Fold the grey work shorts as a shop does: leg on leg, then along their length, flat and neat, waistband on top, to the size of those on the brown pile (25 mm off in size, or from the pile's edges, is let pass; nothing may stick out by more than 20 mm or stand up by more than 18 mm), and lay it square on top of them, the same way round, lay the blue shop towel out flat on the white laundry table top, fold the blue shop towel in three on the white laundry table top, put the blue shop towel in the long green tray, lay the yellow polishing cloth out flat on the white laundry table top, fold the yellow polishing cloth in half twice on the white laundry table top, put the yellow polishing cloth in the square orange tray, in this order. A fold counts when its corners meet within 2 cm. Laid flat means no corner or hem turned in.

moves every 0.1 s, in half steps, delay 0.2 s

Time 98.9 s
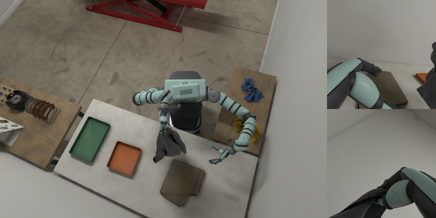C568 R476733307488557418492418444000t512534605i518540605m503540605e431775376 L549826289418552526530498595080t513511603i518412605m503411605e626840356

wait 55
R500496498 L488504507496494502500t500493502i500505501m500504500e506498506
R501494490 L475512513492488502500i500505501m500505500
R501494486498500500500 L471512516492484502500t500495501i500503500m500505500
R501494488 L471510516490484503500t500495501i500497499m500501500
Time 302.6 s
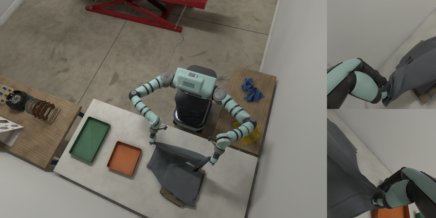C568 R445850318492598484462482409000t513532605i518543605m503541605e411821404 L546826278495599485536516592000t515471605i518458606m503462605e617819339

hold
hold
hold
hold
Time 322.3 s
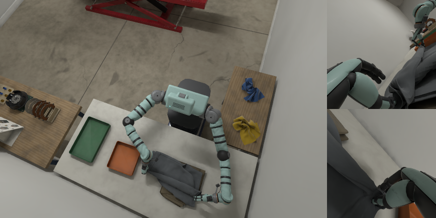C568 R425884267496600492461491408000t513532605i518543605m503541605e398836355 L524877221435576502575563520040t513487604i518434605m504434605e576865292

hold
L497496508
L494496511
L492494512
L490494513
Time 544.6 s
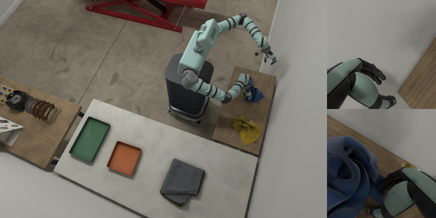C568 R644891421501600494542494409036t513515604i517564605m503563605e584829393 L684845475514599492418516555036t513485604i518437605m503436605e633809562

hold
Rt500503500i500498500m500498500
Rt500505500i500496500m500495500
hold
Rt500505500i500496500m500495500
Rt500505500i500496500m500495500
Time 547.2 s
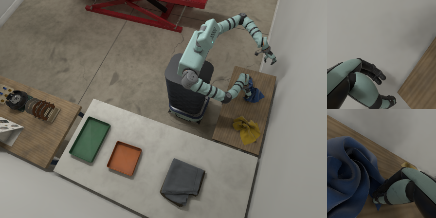C568 R644891421502600494542494409000t512536605i518542606m503538605e584829393 L684845475514599492418516555036t513485604i518437605m503436605e633809562

R494470496500494500500t506532481i497478487
R495480498
Rt501494502i500502501m500505501
hold
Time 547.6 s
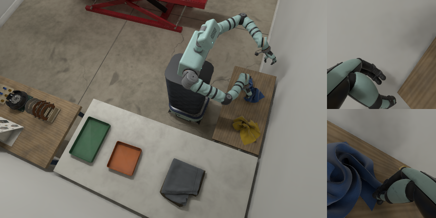C568 R644886420502600494546494411000t511543603i518540605m503537604e583826389 L684845475514599492418516555036t513485604i518437605m503436605e633809562

Rt501494501
hold
R497496499t501499500i499496499m500502501
Rt501505498i499492497m500501500
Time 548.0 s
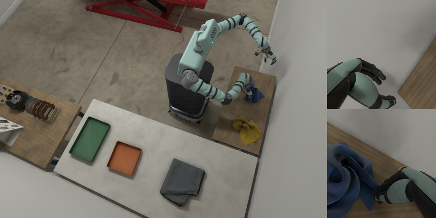C568 R643885420502600494546494411000t512540604i519544606m503539604e583826389 L684845475514599492418516555036t513485604i518437605m503436605e633809562

Rt501507497i498491496m500500499
Ri498491497
Rt503516493i498486494m500497499
R498496496t503518491i498484493m501496498
R501492488504506500500t503508496i500493497m500503500
R503490483508510503500t502490500i501506499m500513502
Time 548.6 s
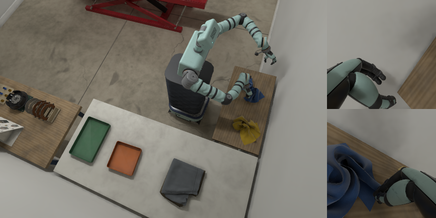C568 R644885420502600494546494411000t511541603i517544606m503538604e583826389 L684845475514599492418516555036t513485604i518437605m503436605e633809562

Rt501479502i501515500m500516502
Rt500478503i500514500m500514502
Rt500485501i499510500m500511500
hold
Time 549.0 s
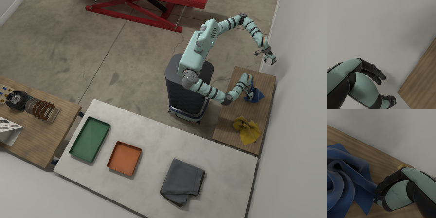C568 R644884417500600498542498409009t513530604i519552605m503551605e583825388 L684845475514599492418516555036t513485604i518437605m503436605e633809562

Rm500504500
Rt500499500
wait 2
R497506499
R497518499
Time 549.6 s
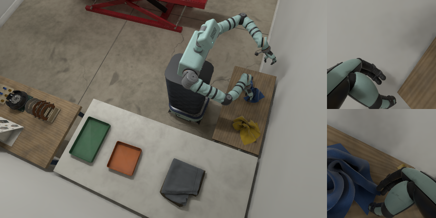C568 R644884417500600497542498409027t513520604i517559605m503559605e583825388 L684845475514599492418516555036t513485604i518437605m503436605e633809562

R497522499500502500500
R497520499
R497518499
R497516499
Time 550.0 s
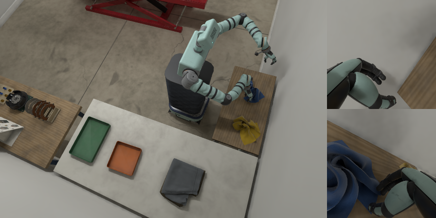C568 R644888417500600497542498409027t513520604i517559605m503559605e583827389 L684845475514599492418516555036t513485604i518437605m503436605e633809562

R496508500
hold
R496504500
Rm500500501
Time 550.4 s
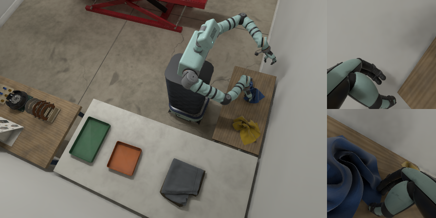C568 R644891417500600497541497409027t513520604i517559605m503559605e582829390 L684845475514599492418516555036t513485604i518437605m503436605e633809562

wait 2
R497496499t500501500
R497488499t501513497i500492498m500496499
R497480499t502524492i500484495m500492497
R496474502t500499501i500500501m500498500
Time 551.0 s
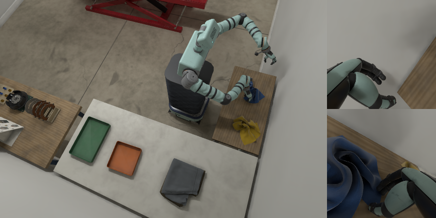C568 R644891417500600497541497409027t513520604i517559605m504559605e583829390 L684845475514599492418516555036t513485604i518437605m503436605e633809562

R495480504t500499501i500501501m500499500
R496488506t499488504i500507503m500503502
R497492508i500503501
R496496506
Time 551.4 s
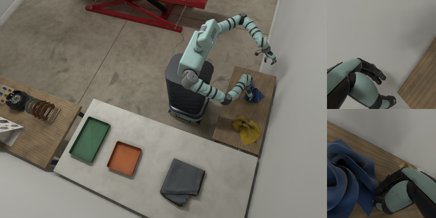C568 R644887418500600497541498409012t513529603i518553605m504555604e583827389 L684845475514599492418516555036t513485604i518437605m503436605e633809562

hold
Rt500499500
hold
hold
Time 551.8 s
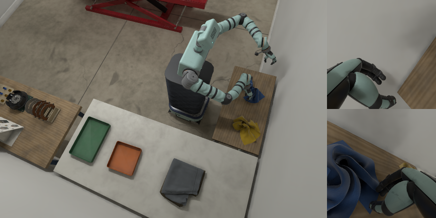C568 R644886419500600497541498409021t513523605i518556606m504556606e583827390 L684845475514599492418516555036t513485604i518437605m503436605e633809562

R498502501
R498506501
R497510499
R497514499
R498512496
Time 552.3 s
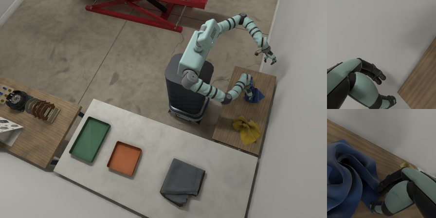C568 R644888419500600497541498409021t513523605i518556606m504556606e583828390 L684845475514599492418516555036t513485604i518437605m503436605e633809562

R498510496
R498506496
R498504496
hold
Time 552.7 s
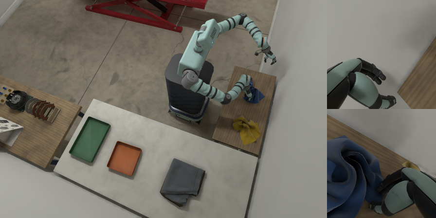C568 R645891419500600497541498409021t513523605i518556605m504556606e583829391 L684845475514599492418516555036t513485604i518437605m503436605e633809562

R497504499
Ri500502500
hold
Rt500503500i500499501m500497500
Rt500506500i500497501m500495500
Ri500496501m500495500
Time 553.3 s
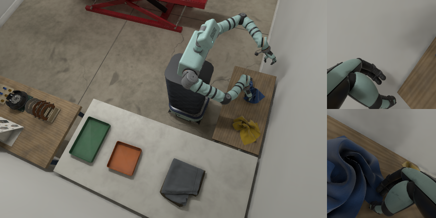C568 R645891419500600497541497409020t513523605i517555605m504556605e583830391 L684845475514599492418516555036t513485604i518437605m503436605e633809562

Rt500505500i500494500m500494500
Rt500505500i500499500m500494500
Rt500506500m500494500
Rt500506499m500494499
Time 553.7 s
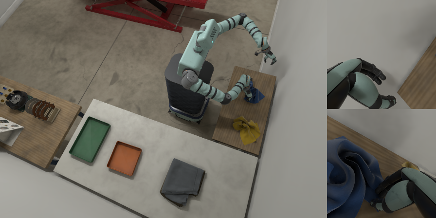C568 R645891418500600497541497409010t513528605i517552606m504549606e583830391 L684845475514599492418516555036t513485604i518437605m503436605e633809562

Rt500506500m500494500
Rt500506500m500495500
Rt500505500m500495500
Rt500506499i500497499m500499499
